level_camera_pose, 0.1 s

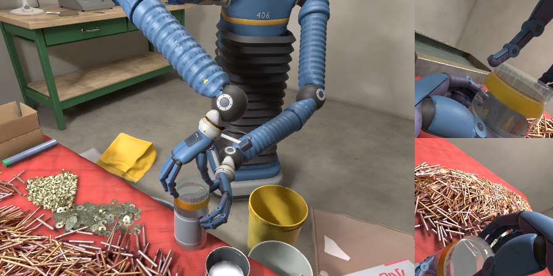R -22 489 559, 1 100 1, -93 2 -38, 83, tips 13 -11 142, 24 86 142, 6 88 142, -11 83 137. L -17 582 571, -78 25 -57, -57 9 82, 94, tips 16 13 141, 23 -96 142, 6 -95 143, -11 -92 138. Camera 692, 2 52 85, 100 -4 0
R494622390501600501407502462083t500500500i500500500m500500500r500500500 L496646393422525443443509582094t500500500i500500500m500500500r500500500

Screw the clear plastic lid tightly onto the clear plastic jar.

R494623390500600501403500474068t504536506i497481497m499489498r500495499 L496645392422526442443509581044t504469505i498525498m500513498r500506500
